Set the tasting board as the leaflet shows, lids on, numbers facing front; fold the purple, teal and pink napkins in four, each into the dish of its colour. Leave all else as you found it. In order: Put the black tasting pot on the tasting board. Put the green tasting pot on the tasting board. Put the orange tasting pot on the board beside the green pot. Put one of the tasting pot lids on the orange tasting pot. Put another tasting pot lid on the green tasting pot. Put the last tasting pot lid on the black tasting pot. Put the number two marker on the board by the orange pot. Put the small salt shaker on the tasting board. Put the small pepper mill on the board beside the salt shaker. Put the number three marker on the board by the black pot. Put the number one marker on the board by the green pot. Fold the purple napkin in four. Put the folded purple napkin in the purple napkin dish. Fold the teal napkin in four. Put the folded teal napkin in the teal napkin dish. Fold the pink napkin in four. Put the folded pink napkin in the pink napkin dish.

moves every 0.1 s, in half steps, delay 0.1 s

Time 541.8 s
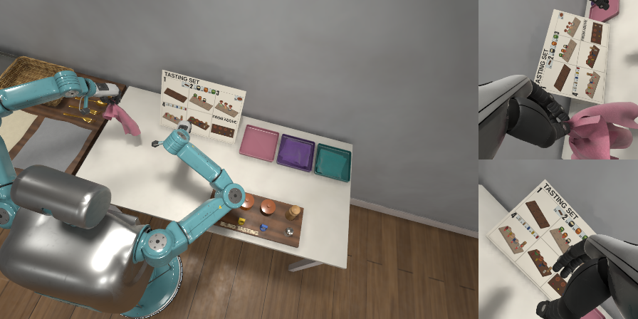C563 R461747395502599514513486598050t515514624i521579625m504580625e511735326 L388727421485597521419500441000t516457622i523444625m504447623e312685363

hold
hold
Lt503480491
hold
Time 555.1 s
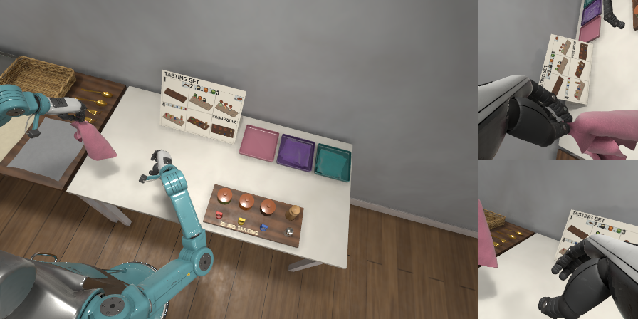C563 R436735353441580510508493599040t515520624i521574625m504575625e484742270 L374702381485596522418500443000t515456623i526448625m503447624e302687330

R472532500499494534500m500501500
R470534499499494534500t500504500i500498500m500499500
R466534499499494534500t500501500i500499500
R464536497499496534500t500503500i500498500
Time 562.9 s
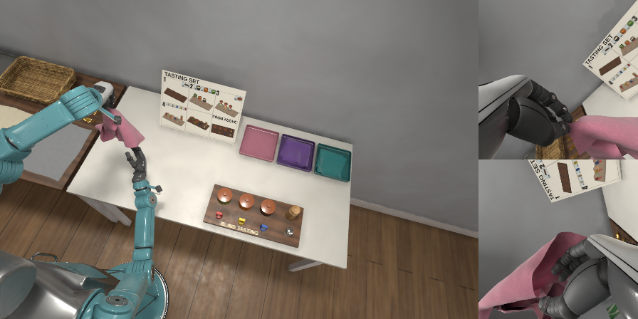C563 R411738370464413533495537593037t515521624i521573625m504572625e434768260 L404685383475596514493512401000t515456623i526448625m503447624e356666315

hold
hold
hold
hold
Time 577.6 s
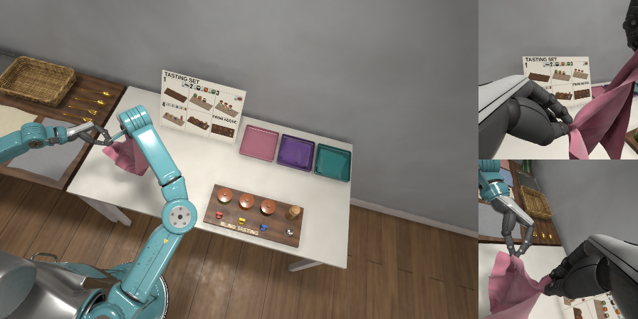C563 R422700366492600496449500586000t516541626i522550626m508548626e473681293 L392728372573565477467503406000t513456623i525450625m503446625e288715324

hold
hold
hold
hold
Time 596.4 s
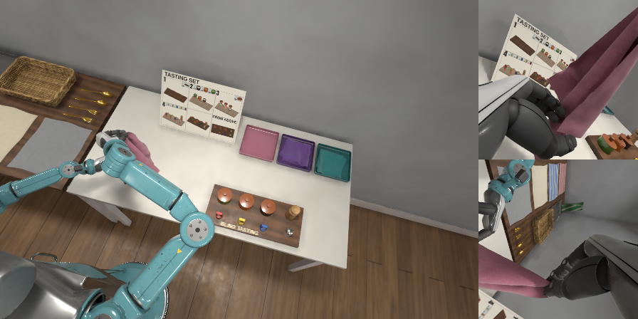C563 R415700365521561576403500526000t516539626i522548625m507546625e486687285 L407761362591524467467500406032t515476624i521430625m504429625e296745312

hold
hold
hold
hold
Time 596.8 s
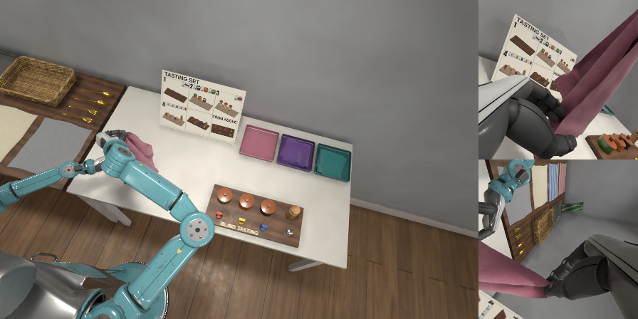C563 R415700365521561576403500526000t516539626i522548625m507546625e486687285 L407761362591524467467500406032t515476624i521430625m504429625e296745312

hold
hold
hold
hold
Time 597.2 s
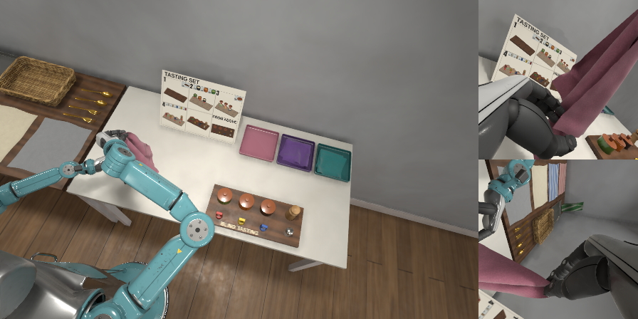C563 R415700365521561576403500526000t516539626i522548625m507546625e486687285 L407761362591524467467500406032t515476624i521430625m504429625e296745312

hold
hold
hold
hold
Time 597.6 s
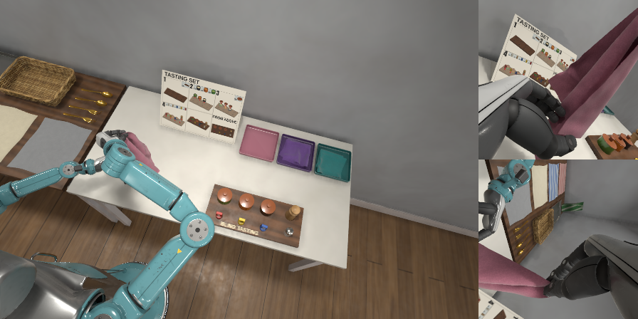C563 R415700365521561576403500526000t516539626i522548625m507546625e486687285 L407761362591524467467500406032t515476624i521430625m504429625e296745312

hold
hold
hold
hold
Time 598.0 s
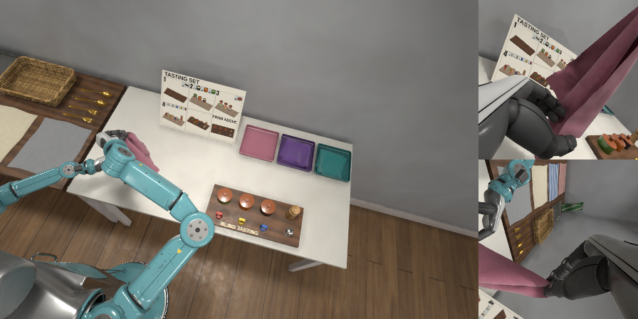C563 R415700365521561576403500526000t516539626i522548625m507546625e486687285 L407761362591524467467500406032t515476624i521430625m504429625e296745312

hold
hold
hold
hold
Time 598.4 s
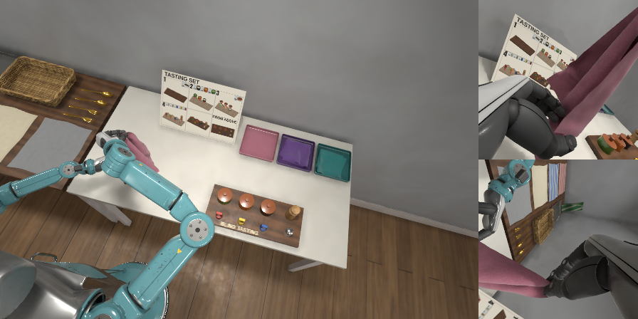C563 R415700365521561576403500526000t516539626i522548625m507546625e486687285 L407761362591524467467500406032t515476624i521430625m504429625e296745312

hold
hold
hold
hold
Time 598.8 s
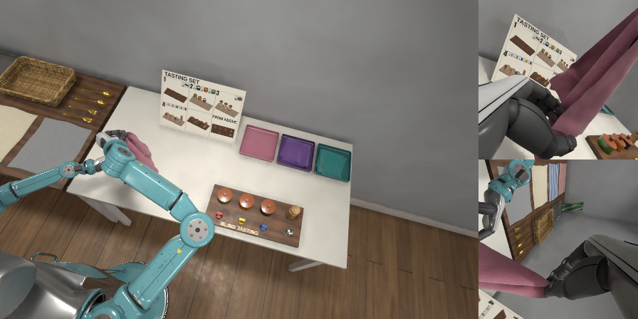C563 R415700365521561576403500526000t516539626i522548625m507546625e486687285 L407761362591524467467500406032t515476624i521430625m504429625e296745312

hold
hold
hold
hold
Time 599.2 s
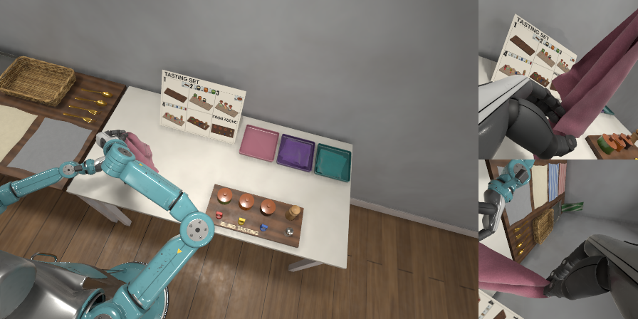C563 R415700365521561576403500526000t516539626i522548625m507546625e486687285 L407761362591524467467500406032t515476624i521430625m504429625e296745312

hold
hold
hold
hold
L500502496t500499500m500502500
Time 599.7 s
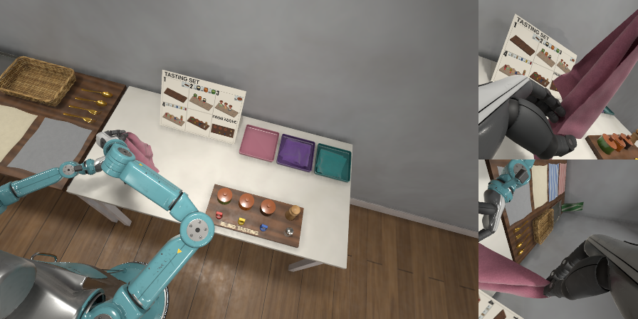C563 R415700365521561576403500526000t516539626i522548625m507546625e486687285 L407761362591524467467500406032t515476624i521430625m504429625e296745312

L503502490t500496500i500504500m500505500
L509504489
L514506492t500496500i500504500m500504500
L515506495t500498500i500501500m500501500
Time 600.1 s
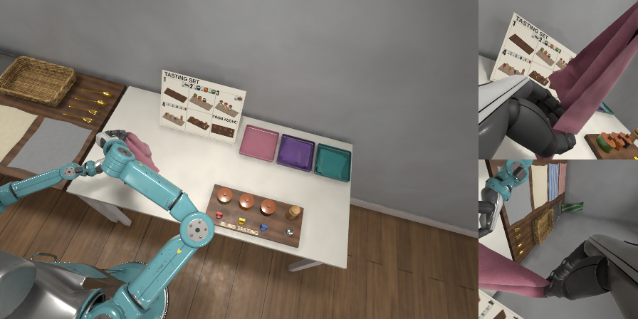C563 R415700365521561576403500526000t516539626i522548625m507546625e486687285 L408762360591524467466500406025t515473624i521433625m504433625e296745312

L512504495t500493499i500504499m500503499
Lt500501500i500500501m500501500
Lt500496499i500503499m500503499
L500500500t500503501i500499501m500499501
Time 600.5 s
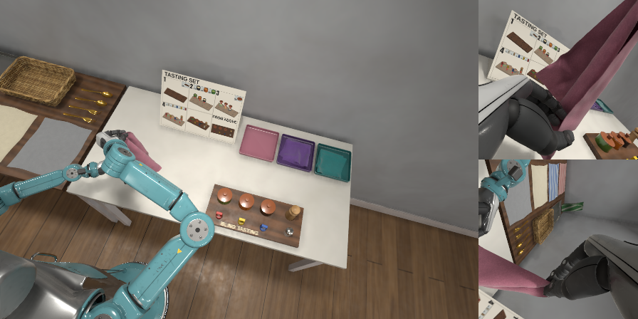C563 R415700365521561576403500526000t516539626i522548625m507546625e486687285 L410763359591524467466500406020t515470624i521435625m504436625e298745313

Lm500499500
hold
hold
hold
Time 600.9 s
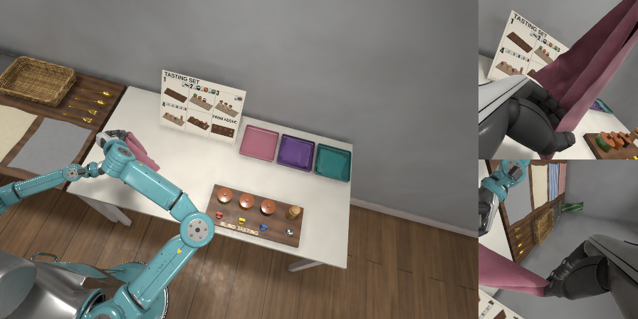C563 R415700365521561576403500526000t516539626i522548625m507546625e486687285 L410763359591524467466500406022t515472624i521435626m504435625e298745313

hold
hold
hold
hold
